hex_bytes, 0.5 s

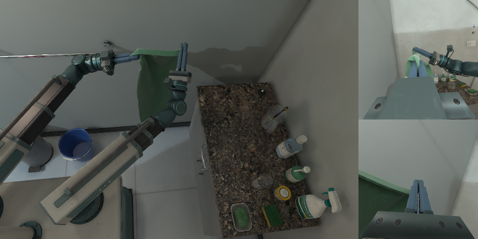R 68 662 643, 9 -49 87, 89 -36 -30, 3. L -121 714 628, 96 -27 1, 1 0 -100, 3. Camera 2075, 7 90 44, 100 -7 0

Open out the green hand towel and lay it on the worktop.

81D8807D66EE7D6900FE9A1082A8297D6A6D7DCFFF
